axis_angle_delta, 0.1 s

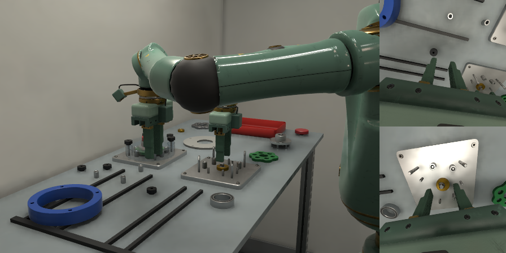R 449 48 875, 0 0 -100, 9 -100 0, 46. L 555 225 917, 0 0 -100, 0 -100 0, 28. Base. Camera 64 981 1195, 45 -86 -24, -89 -46 0

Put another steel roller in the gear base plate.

right position: 0.9 -1.1 3.3; rotation: -0.03 0.11 -0.99 0.5
left position: 0.0 0.0 0.0
base: 0.0 0.0 0.0
